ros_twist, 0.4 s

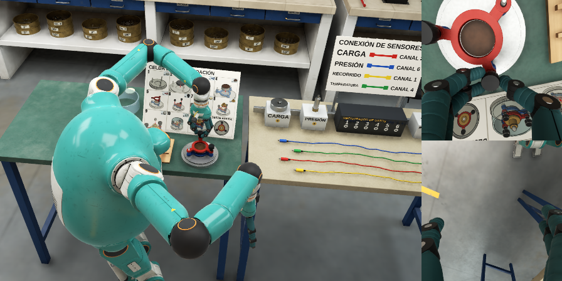R 297 -383 162, 0 0 -100, 0 100 0, 126, tips 0 -75 146, 12 74 147, -12 74 147. L 396 169 86, 0 -2 -100, -67 74 -2, 16, tips 0 18 145, 12 -17 146, -12 -16 146. Base. Camera -185 -1083 1260, 34 67 -66, 91 -42 4

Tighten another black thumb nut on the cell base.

right_twist: {linear: {x: 0.000, y: 0.000, z: 0.000}, angular: {x: 0.00, y: 0.00, z: 0.00}}
right_gripper: {position: 0.126}
right_thumb: {thumb_x: 0.000, thumb_y: 0.000, thumb_z: 0.000}
right_index: {index_x: 0.000, index_y: 0.000, index_z: 0.000}
right_middle: {middle_x: 0.000, middle_y: 0.000, middle_z: 0.000}
left_twist: {linear: {x: -0.001, y: -0.005, z: -0.001}, angular: {x: 0.00, y: 0.00, z: 1.94}}
left_gripper: {position: 0.023}
left_thumb: {thumb_x: 0.000, thumb_y: 0.023, thumb_z: 0.005}
left_index: {index_x: 0.000, index_y: -0.022, index_z: 0.004}
left_middle: {middle_x: 0.000, middle_y: -0.018, middle_z: 0.003}
cmd_vel: {linear: {x: 0.000, y: 0.000}, angular: {z: 0.000}}
